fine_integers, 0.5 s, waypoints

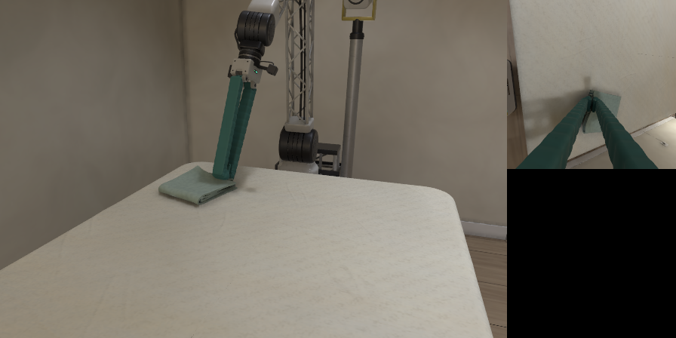R 784 -37 881, 41 -8 -91, 89 -16 42, 0. Camera 1768 397 1237, -90 -32 -31, -34 94 0
78402,-3676,88118,21331,17841,3929,0

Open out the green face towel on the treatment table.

75664,-3079,90273,21362,17783,3963,34
